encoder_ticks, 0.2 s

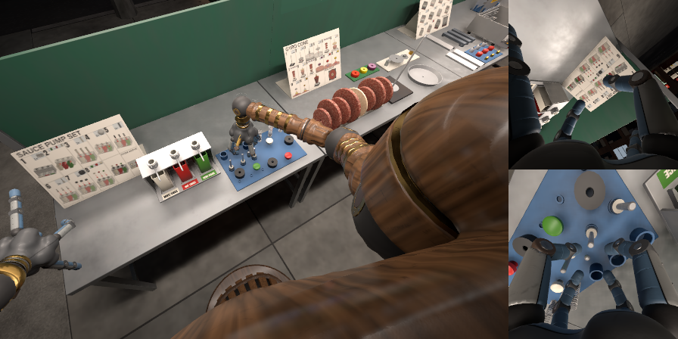R joints 51 49 -88 78 49 -84 26, 703 -309 873, 0 0 -100, 100 4 0, 65, tips 0 -43 179, 42 0 179, 0 42 179, -42 0 179. L joints 100 77 -125 133 10 -46 -23, 570 439 1082, 75 2 -66, -3 100 0, 57, tips 0 39 179, 146 0 158, 0 -38 179, -145 0 158. Torso joints 543. Base. Camera 95 -31 1772, 45 -25 -86, -48 -88 0
2627,2604,1050,2936,2606,1097,2349,65,0,-43,179,42,0,179,0,42,179,-42,0,179,3189,2921,627,3565,2156,1525,1791,57,0,39,179,146,0,158,0,-38,179,-145,0,158,543,0,0,2048

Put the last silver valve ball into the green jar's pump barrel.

2619,2597,1051,2913,2601,1112,2340,65,0,-42,179,42,0,179,0,43,179,-43,0,179,3188,2921,627,3564,2156,1525,1791,58,0,39,179,146,0,158,0,-39,179,-146,0,158,543,0,0,2048
